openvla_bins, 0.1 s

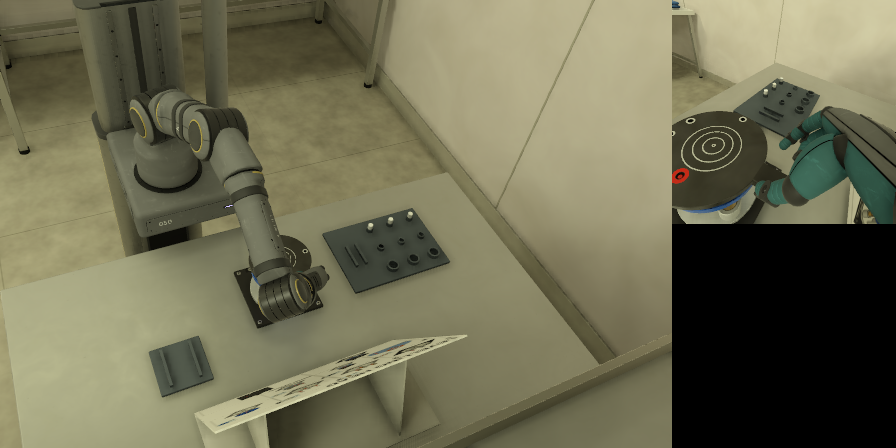R -70 111 1164, -39 19 90, 86 -28 43, 28, tips 13 11 104, 13 67 105, 5 37 63. Base. Camera 1085, 12 -65 -75

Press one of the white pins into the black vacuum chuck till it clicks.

136 119 138 125 127 122 88 128 128 128 128 128 128 128 128 128 128 128 128
